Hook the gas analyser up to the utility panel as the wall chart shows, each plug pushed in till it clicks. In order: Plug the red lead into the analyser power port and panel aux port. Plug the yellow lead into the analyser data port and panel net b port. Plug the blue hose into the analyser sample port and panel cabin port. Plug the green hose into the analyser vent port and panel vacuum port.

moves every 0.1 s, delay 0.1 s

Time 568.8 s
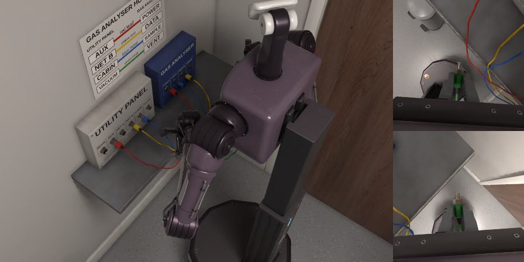C555 R561858564494597522596500526016e606817473 L491857470479598499497500600016e495815382

R485493497500487500500 L503491523500512500500
R485495498500487500500 L502493523501511500500
R485497500500487500500e494505508 L502495522501511500500
R485497500500489500500 L501496521500511500500
R485497499500489500500 L499496521500510500500
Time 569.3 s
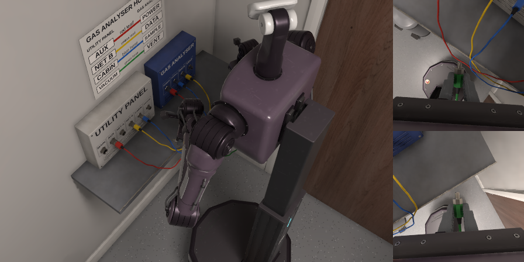C555 R552856564489597520587500549016e602819476 L492854483480598504519500598016e497820393

R485497499500490500500 L499497520500509500500
R485498500500491500500 L497499518500509500500
R485499502500491501500 L496500517501509500500
R484501504500492501500 L495500518501509500500
R481502505500492500500 L492502519500508500500
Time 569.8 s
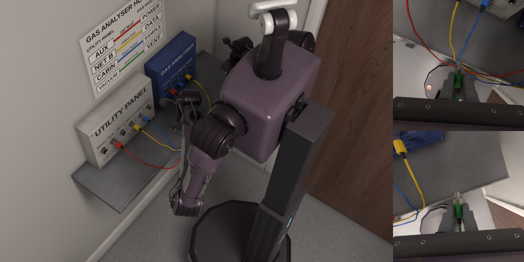C555 R544855566485597518578500563016e598821479 L491854493481598508534500594016e499822401

R480502506500492500500 L491503521500508500500
R480503506500493500500 L490503522500508500500
R479503507500493500500 L489504522500508500500
R479503508500494500500 L487505521501507500500
R479504508500495500500 L486505520501506501500
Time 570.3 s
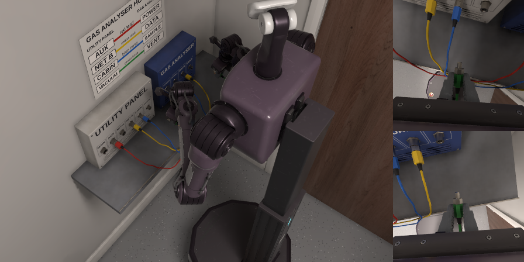C555 R533857570483597515568500574016e592824487 L485856506482598510549500587016e503824412

R480504509500496501500 L486505519501506501500
R481505509501496501500 L484505519501505500500
R481507509501497500500 L483506516500504500500
R483508509500498500500 L484507514500504500500
R484507509500498500500 L485509512500503500500
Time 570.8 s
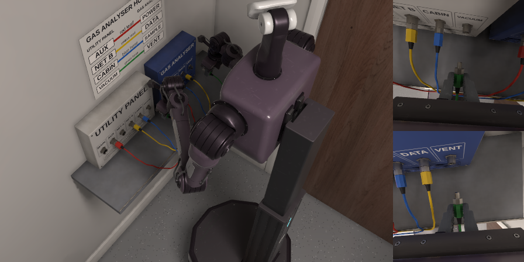C555 R521861576482597514562500578016e585825496 L476860517483598512557500582016e504823422

R485506507 L486509511501503500500
R487506506500499500500 L487509509
R490506505 L490507506500501501500
R493505504 L492504505500501501500
R495503502 L495503503
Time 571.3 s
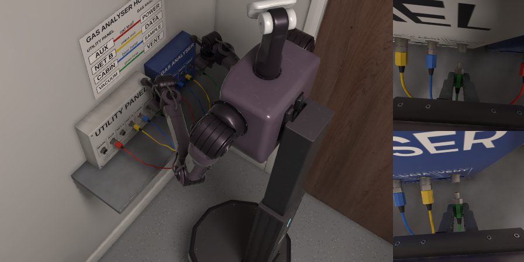C555 R514866581482597513561500579016e580825503 L469865523483598513561500580016e503822429

R497502501 L497502502
L498501501
L499500499
hold
hold
hold
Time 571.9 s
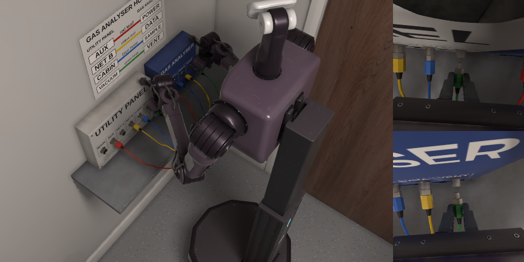C555 R513867582482597513561500579016e579825504 L468866524483598513561500580016e502822430

R500499499
hold
R499499498 L500499499500501500500
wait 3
R500499500 L500500500
R499499501501499500500 L499500501500499500500
R498498501 L499500501
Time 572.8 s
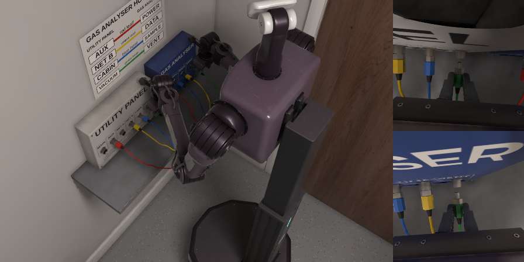C555 R512867582482597514561500580016e579825504 L468866525483598513561500579016e502822431

R498498500 L499500500
R498498500 L499500500
R498498500 L500500500
hold
L500499499
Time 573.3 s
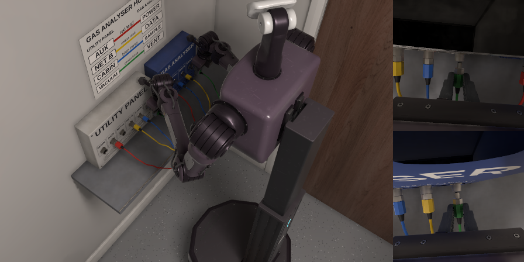C555 R511866583482597514560500580016e578825506 L467867525483598512561500580016e502821432

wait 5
L500499498
hold
hold
hold
R500499499
R499499500 L499499499500500499500
L498499499
L498499499
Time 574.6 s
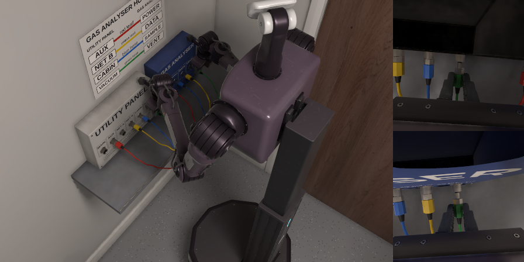C555 R511866583482597514560500580016e578825506 L466866525484598512561500580016e502821432

R499498499 L498499500
R499499500
R498500501 L498499500
R498500501500500501500 L497499501
R498500502 L496499502
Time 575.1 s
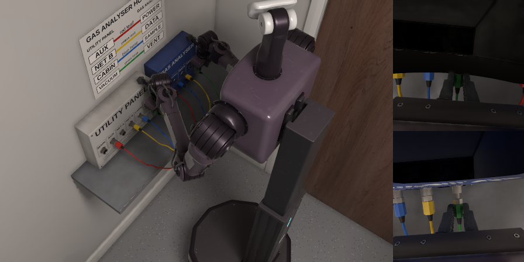C555 R510866584482597514560500580016e578824507 L466866526484598512561500579016e502821433

R497499502500500500500 L496499502
R497499502 L496499502
R497500502 L496499502
R497500502 L495499502501499501500
R496499502501500501500 L495500503
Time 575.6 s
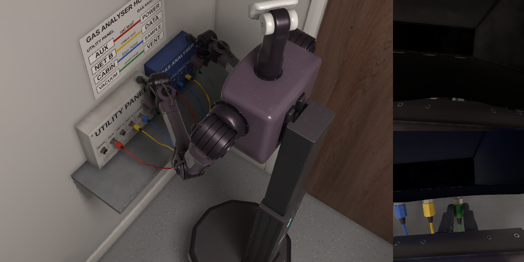C555 R510866584482597513560500580016e576824507 L465866526485598512561500579016e502820434

R495499503 L494500503
R495499504 L493500503
R494499504 L492500503502500501500
R493500504 L492500503
R493500504502500502500 L492500503
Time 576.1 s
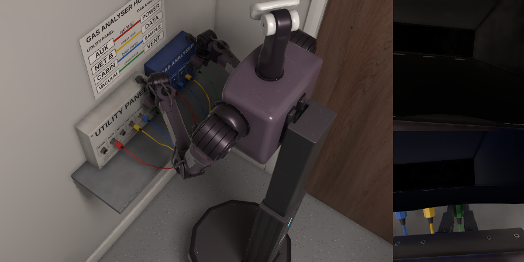C555 R509866584482597513560500580016e576824508 L464866527484598513561499579016e501820435

L493500503501499502500
R494499504 L492500504
R493499504 L491500504
hold
hold
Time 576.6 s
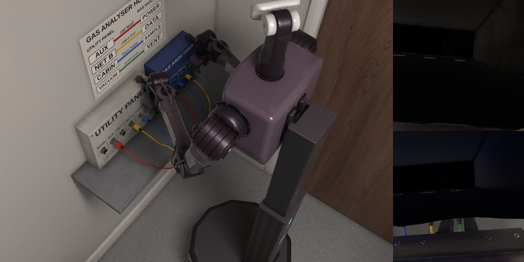C555 R509866585481597514560500580016e575824509 L464866527484598512561500579016e501820436

R495500503 L492500503
R496500502 L493500502
R497499501 L494500501
R498499500500500500500 L496500500501499501500
R499499500 L497500500
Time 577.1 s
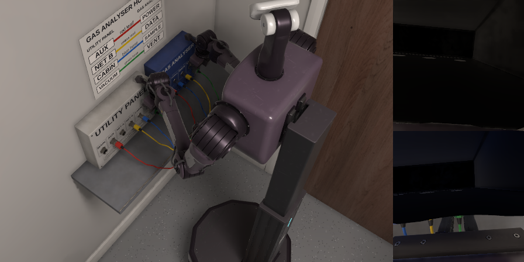C555 R509866585481597514560500580016e576824508 L464866527484598512561500579016e501820435

R500499499 L498500499501500500500
R502499498 L500500498500500500500
R503499497500500499500 L501500498
hold
hold
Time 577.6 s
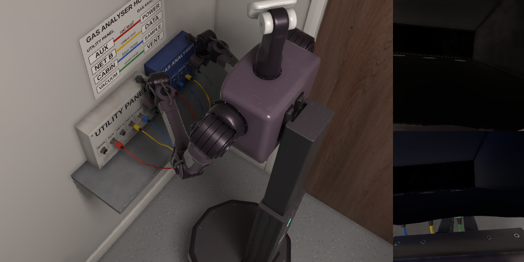C555 R509866585481597514560500580016e576824507 L464866527484598512561500579016e501820434

R502500497500500500515 L501500497500499500515
R502500497500500500513 L501500497500499500512
L501500497500500500500
hold
hold
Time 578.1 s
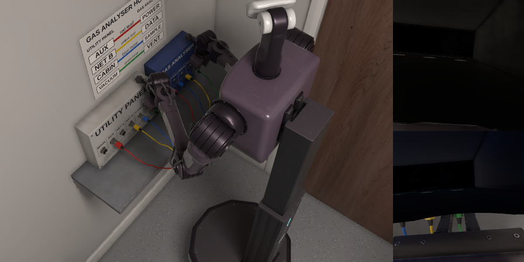C555 R509867585481597514560500580027e577824507 L464867527484598512560500580028e501821434

hold
hold
hold
hold
hold
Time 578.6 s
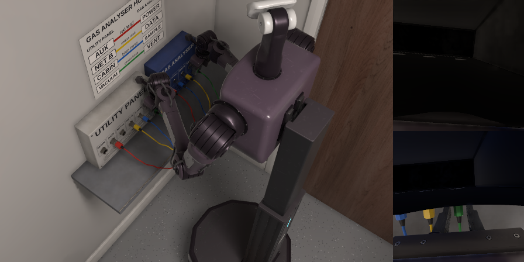C555 R509867584481597514560500580029e577824507 L464867527484598512560500580028e501820434

R501496499 L501496499
R501494499 L501493499
R501490498 L501488498
R502487497 L502484496
R503483496 L504481494
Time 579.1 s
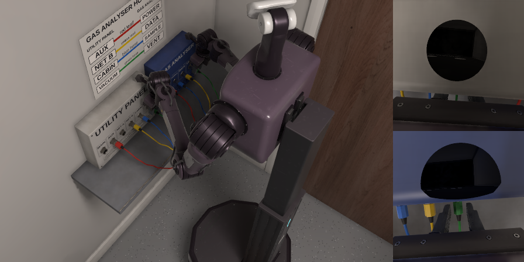C555 R510864584481597514560500580029e577824507 L465864527484598512560500580028e501820434

R505482495500500500517 L506480493501500500517
R510484494 L508481485502500502500
R515488493501500501540 L509483476502500504540
R520490493501500501540 L509486472503500505540
R523492493501501502540 L508489471503500504540
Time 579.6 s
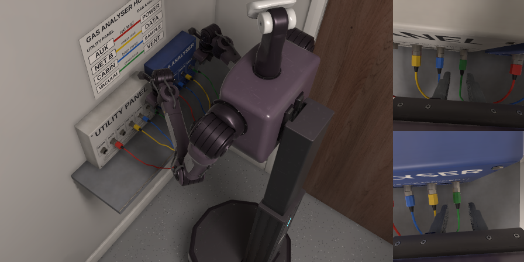C555 R514856582481597514560500580044e578825504 L468853520481597515561500580038e502822427

R523494494501501502537 L507491472503500504540
R520496496501500501500 L505493475503500504529
R512497498501500501500e507500495 L503496485
hold
Re508501509
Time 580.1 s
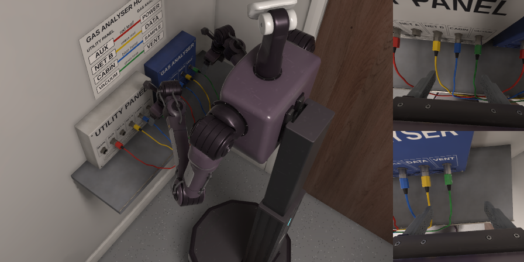C555 R524853579477596517560500580095e582825496 L471849507474595520561499580095e501823411

hold
R501500499e507501511
hold
Re505500512
R501499498500500500515e505500515 L501500498500500500515
